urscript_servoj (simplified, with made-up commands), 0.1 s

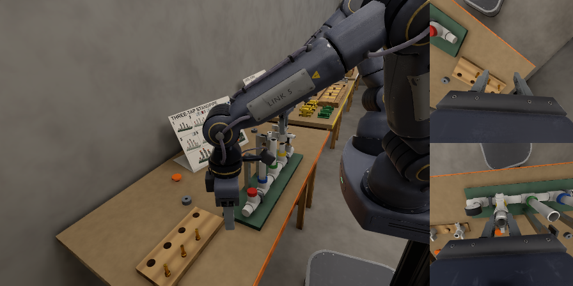R joints -15 26 -2 113 -25 49 42, 403 -143 215, 0 0 -100, 17 98 0, 25. L joints 19 22 -6 92 -18 59 5, 440 421 241, 0 0 -100, -36 93 0, 55. Torso joints 594. Base. Camera 281 785 628, 39 -80 -45, -91 -40 -9
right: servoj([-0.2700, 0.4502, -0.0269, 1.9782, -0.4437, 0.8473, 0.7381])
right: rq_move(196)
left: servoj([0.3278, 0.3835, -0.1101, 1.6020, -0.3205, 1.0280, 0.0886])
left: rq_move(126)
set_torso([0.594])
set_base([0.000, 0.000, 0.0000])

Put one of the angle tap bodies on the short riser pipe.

right: servoj([-0.2684, 0.4562, -0.0286, 1.9790, -0.4458, 0.8406, 0.7382])
right: rq_move(218)
set_base([0.000, 0.000, 0.0004])
